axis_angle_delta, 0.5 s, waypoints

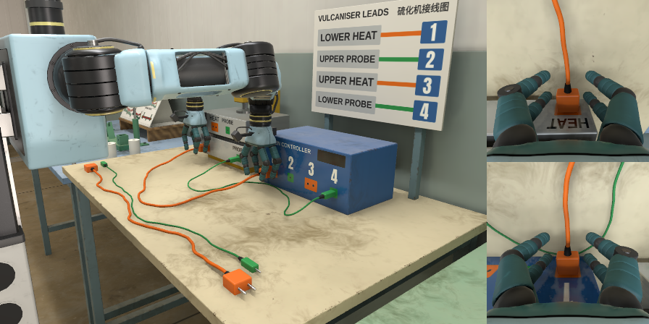R 537 -53 50, -2 0 -100, 0 100 0, 51, tips 19 -33 131, 19 34 131, -19 34 131, -19 -33 131. L 538 313 53, -3 1 -100, 2 100 1, 50, tips 19 33 131, 19 -33 131, -19 -34 131, -19 33 131. Base. Camera -109 -878 375, 56 78 -27, 81 -59 -1

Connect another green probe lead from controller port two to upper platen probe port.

right position: -0.2 -0.1 7.0; gripper: 5.1; thumb: 0.0 -0.1 0.0; index: 0.0 0.0 0.0; middle: 0.0 0.0 0.0; ring: 0.0 0.0 0.0
left position: 0.0 0.0 7.0; gripper: 5.1; thumb: 0.0 0.0 0.0; index: 0.0 -0.1 0.0; middle: 0.0 0.0 0.0; ring: 0.0 0.0 0.0
base: 0.0 0.0 0.0
